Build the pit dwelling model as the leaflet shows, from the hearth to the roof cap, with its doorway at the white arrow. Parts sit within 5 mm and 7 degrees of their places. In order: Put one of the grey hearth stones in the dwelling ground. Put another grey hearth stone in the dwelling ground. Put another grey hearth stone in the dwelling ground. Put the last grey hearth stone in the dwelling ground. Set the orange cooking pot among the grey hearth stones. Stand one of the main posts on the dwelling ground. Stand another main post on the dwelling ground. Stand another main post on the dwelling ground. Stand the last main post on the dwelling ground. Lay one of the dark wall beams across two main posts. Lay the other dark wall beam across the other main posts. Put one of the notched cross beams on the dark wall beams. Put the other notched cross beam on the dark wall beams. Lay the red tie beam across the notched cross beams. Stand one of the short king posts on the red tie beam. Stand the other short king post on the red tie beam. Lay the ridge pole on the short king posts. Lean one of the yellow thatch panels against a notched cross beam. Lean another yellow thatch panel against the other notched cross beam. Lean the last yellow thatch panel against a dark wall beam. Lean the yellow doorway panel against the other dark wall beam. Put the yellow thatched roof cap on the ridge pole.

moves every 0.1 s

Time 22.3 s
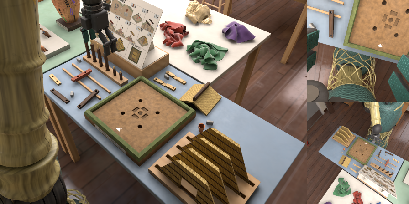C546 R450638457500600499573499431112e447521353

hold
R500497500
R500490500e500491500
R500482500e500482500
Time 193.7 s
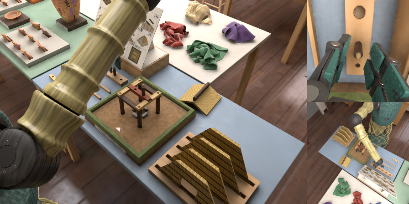C546 R449706514500600499585501552033e491574430

R500514500e500509505
R500510500e500506503
R500507500e499503502
Re499501501
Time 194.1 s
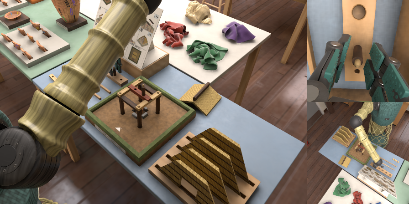C546 R449712514500600499585501552033e491577432

hold
R499499500500500499466
hold
hold
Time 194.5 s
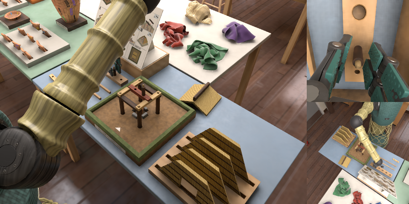C546 R449712514501600499585500552021e490577432

hold
hold
R500500500
hold
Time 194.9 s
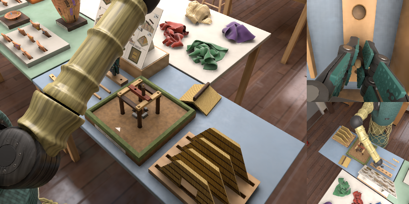C546 R449712514501600499585500552009e490577432

hold
R500491499
R501481498e506490491
R504471491e511483484
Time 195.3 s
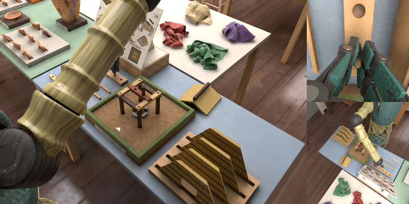C546 R449708514501600499585500552009e492575431

R508467482
R514465472
R518467464
R520469459e527475459
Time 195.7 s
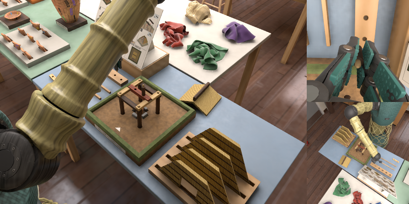C546 R455692501501600500585499552009e498563418

R522471457499500501500e528478456
R522474457e526479456
R522475456e525480454
R522475455e524483452
